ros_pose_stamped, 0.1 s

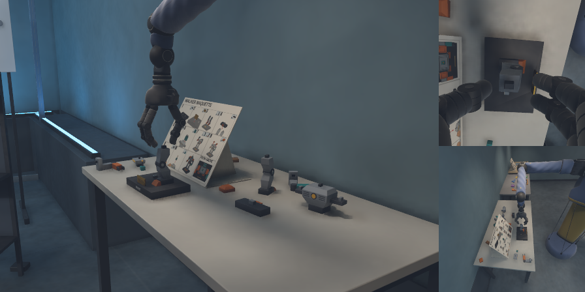R 707 -410 174, -2 2 -100, -71 71 3, 51, tips 0 -38 176, 15 36 178, -15 36 178. Base. Camera -554 -810 437, 96 16 -21, 17 -99 0
pose: {position: {x: 0.7073, y: -0.4098, z: 0.1740}, orientation: {x: 0.383, y: -0.923, z: -0.014, w: 0.007}}
gripper: {position: 0.0514}
thumb: {thumb_x: 0.0000, thumb_y: -0.0375, thumb_z: 0.1761}
index: {index_x: 0.0152, index_y: 0.0364, index_z: 0.1777}
middle: {middle_x: -0.0152, middle_y: 0.0363, middle_z: 0.1779}
base: {forward: 0.0000, left: 0.0000, turn_left: 0.000}

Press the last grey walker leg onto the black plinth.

pose: {position: {x: 0.7079, y: -0.4179, z: 0.1951}, orientation: {x: 0.324, y: -0.946, z: -0.011, w: 0.012}}
gripper: {position: 0.0549}
thumb: {thumb_x: 0.0000, thumb_y: -0.0395, thumb_z: 0.1761}
index: {index_x: 0.0152, index_y: 0.0383, index_z: 0.1777}
middle: {middle_x: -0.0152, middle_y: 0.0382, middle_z: 0.1779}
